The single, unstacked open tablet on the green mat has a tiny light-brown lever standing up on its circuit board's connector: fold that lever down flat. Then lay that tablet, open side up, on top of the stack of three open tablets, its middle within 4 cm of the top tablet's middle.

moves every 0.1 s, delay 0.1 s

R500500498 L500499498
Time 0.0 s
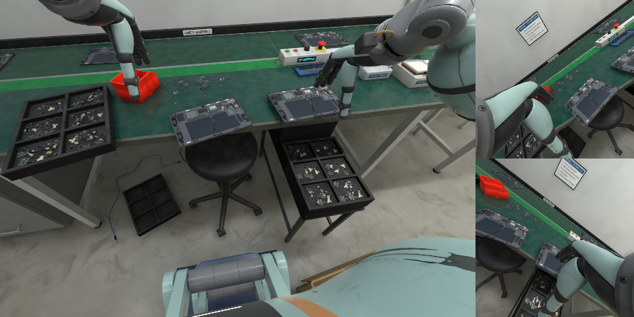C553 R551567344502600500481500598096t515488623i521606624m504606625r487607622e622557289 L452548332498600499519500402096t515512623i521394624m504394625r487393622e382519277

R495501502501498501500
R487504508501495501500
R477509516502491502500
R467512523503487502500
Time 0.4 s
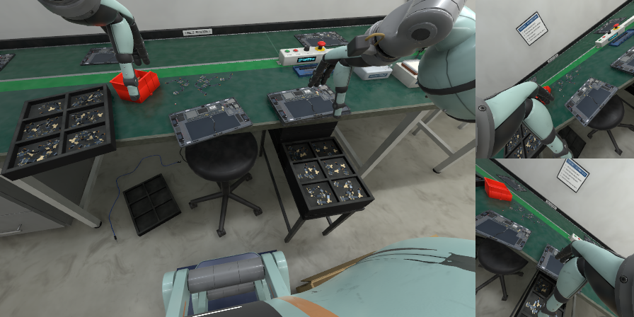C553 R547569346501600501476499597096t515488623i521606624m504606625r487607622e620558290 L452548332498600499519499402096t515512623i521394624m504394625r487393622e382519277

R462515526504485503500
R462515525504485503500
R462515525504485503500
R461515527504484504500
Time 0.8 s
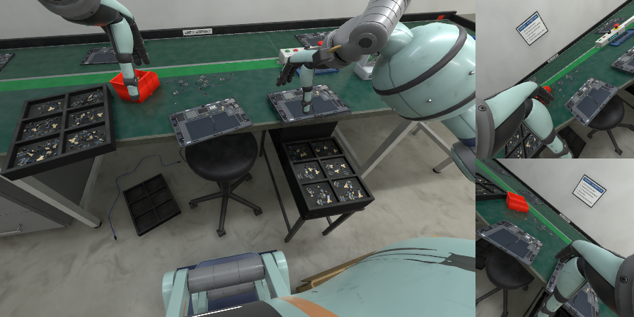C553 R531575358496600505456494590096t515488623i521606624m504606625r487607622e611565297 L452548332499600499519499402096t515512623i521394624m504394625r487393622e382519277

R460516527504484504500
R460517527505484504500
R460517528505484504500
R461517529505485503500
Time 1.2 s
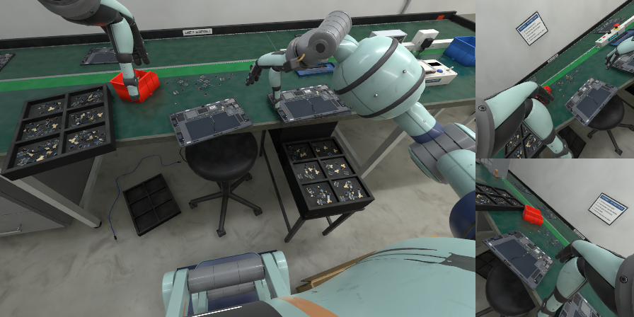C553 R510584371489599509434486574096t515488623i521606624m504606625r487607622e595572306 L452548332499600499519499402096t515512623i521394624m504394625r487393622e382519277

R461516529504485503500
R460515529504484504500
R460514529504484504500
R461514528505485504500
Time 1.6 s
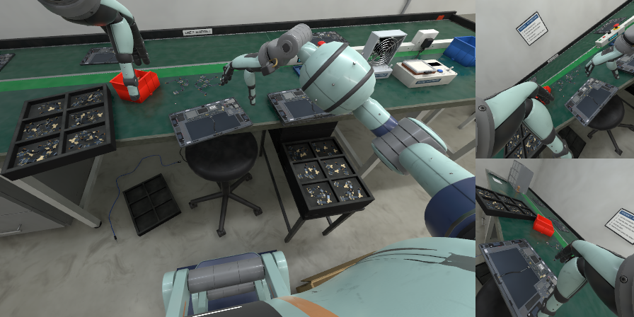C553 R495590383483598510422480559096t515488623i521606624m504606625r487607622e583574310 L452548332498600499519499402096t515512623i521394624m504394625r487393622e382519277

R463514526505486504500
R466515524504487503500
R471516520503489502500
R476516516503492502500
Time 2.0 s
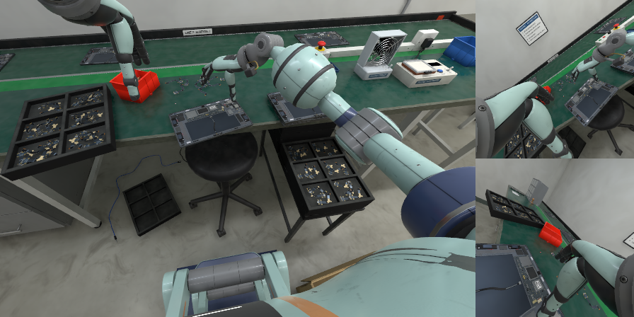C553 R479597394476597511412474540096t515488623i521606624m504606625r487607622e565572316 L452548332498600499519499402096t515512623i521394624m504394625r487393622e382519277

R481515512502493502500
R485512508502495502500
R490508503501497501500
R497502499501499500500
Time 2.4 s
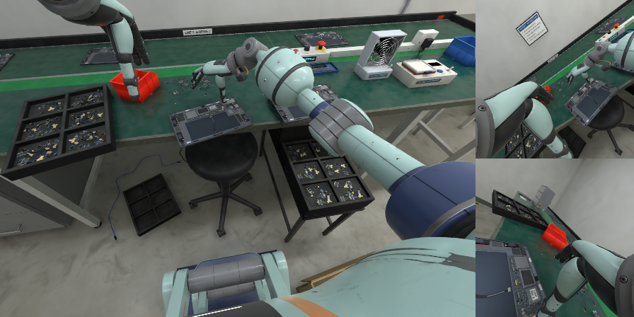C553 R471603400473596510410471531096t515488623i521606624m504606625r487607622e550568318 L452548332499600499519499402096t515512623i521394624m504394625r487393622e382519277

hold
R502498496
hold
L500500499
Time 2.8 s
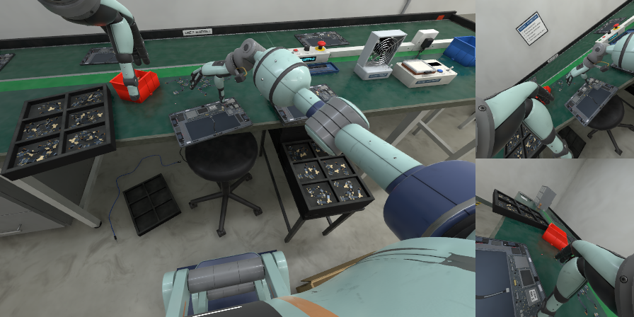C553 R470604400473596511409471530096t515488623i521606624m504606625r487607622e547567318 L452548332499600499519499402096t515512623i521394624m504394625r487393622e382519277

hold
R502497495
hold
hold
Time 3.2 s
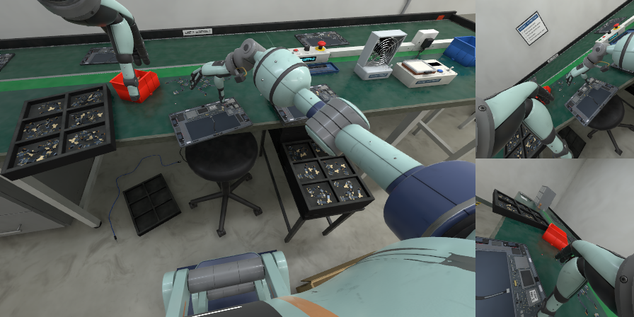C553 R470604400473596511409471531096t515488623i521606624m504606625r487607622e548568318 L452548332499600499519499402096t515512623i521394624m504394625r487393622e382519277

hold
R501501497
R502504497
R502505496
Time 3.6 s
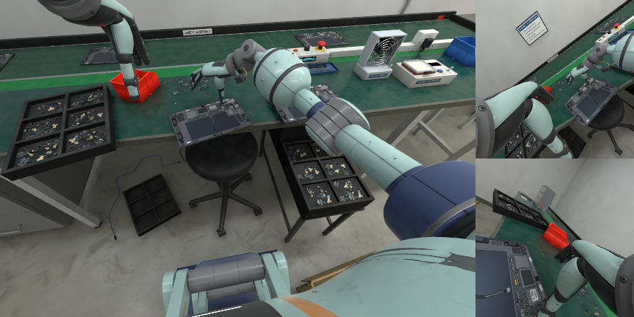C553 R470605400473596511409471531096t515488623i521606624m504606625r487607622e548568318 L452548332499600499519499402096t515512623i521394624m504394625r487393622e382520277

R501504495
R500503495
R499501495
R499500495
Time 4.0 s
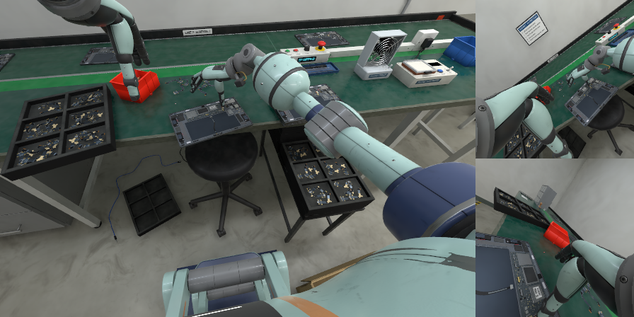C553 R470607399473596511409471531096t515488623i521606624m504606625r487607622e547569317 L452548332499600499519499402096t515512623i521394624m504394625r487393622e382519277

R499500495
R499500495
R499499495
R499499495
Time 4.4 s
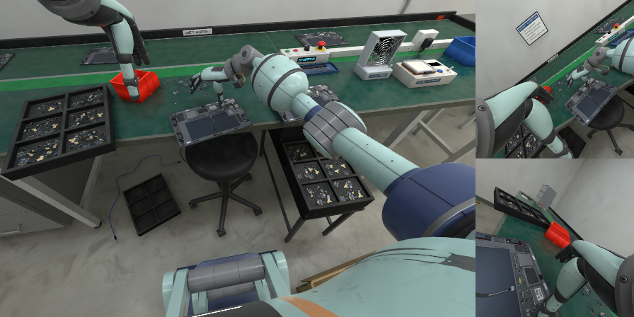C553 R469608399473596511409471531096t515488623i521606624m504606625r487607622e547569317 L452548332499600499519499402096t515512623i521394624m504394625r487393622e382520277

R498499495
hold
R500498496
R501495496
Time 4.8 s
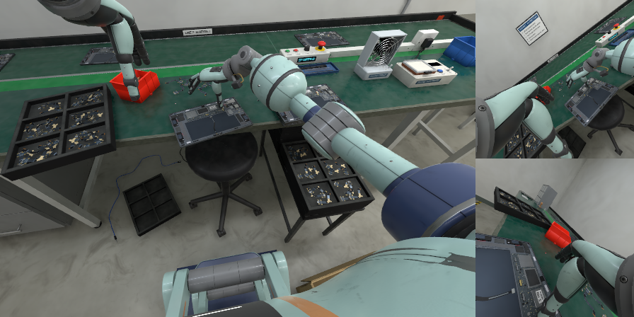C553 R468608399473596511409471531096t515487623i521606624m504606625r487607622e546569317 L452548332499600499519499402096t515512623i521394624m504394625r487393622e382520277

R501490496
R501485496
R500483496
R501488496
